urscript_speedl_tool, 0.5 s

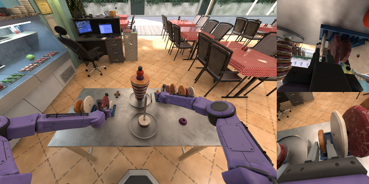R 195 645 615, 0 64 77, 100 0 0, 27. L -235 607 418, -1 64 77, -100 0 -1, 23. Base. Head 0 45. Camera 719, 0 70 71, 100 0 0

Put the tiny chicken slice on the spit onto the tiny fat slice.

speedl(in_tool([0.000, -0.001, 0.001, 0.00, 0.00, 0.00]), a=5) # right
rq_move(210) # right
speedl(in_tool([0.000, 0.000, 0.000, 0.00, 0.00, 0.00]), a=5) # left
rq_move(192) # left
set_base([0.000, 0.000, 0.000])
set_head([0.00, 0.00])
